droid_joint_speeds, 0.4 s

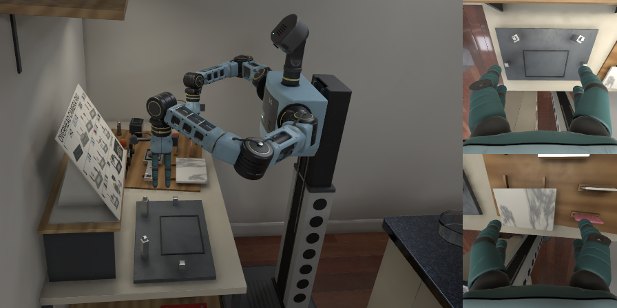R joints 42 85 -48 127 -86 78 -47, 368 -278 169, 1 25 -97, -6 -97 -25, 112, tips 19 -66 131, 19 66 131, -19 66 131, -19 -66 131. L joints 87 49 -71 89 -92 107 -51, 517 265 284, 0 0 -100, 0 -100 0, 112, tips 19 66 131, 19 -66 131, -19 -66 131, -19 66 131. Torso joints 731. Base. Camera 561 1454 978, -19 -87 -46, -98 17 9

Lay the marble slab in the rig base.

[-0.03, -0.02, -0.03, -0.01, -0.05, -0.04, 0.00, 0.07, 0.000, 0.018, 0.004, 0.000, -0.026, 0.005, 0.000, -0.025, 0.005, 0.000, 0.025, 0.005, -0.08, -0.02, 0.02, 0.20, 0.06, -0.07, 0.20, 0.11, 0.000, -0.017, 0.004, 0.000, 0.021, 0.005, 0.000, 0.021, 0.005, 0.000, -0.023, 0.005, 0.000, 0.000, 0.000, 0.000]
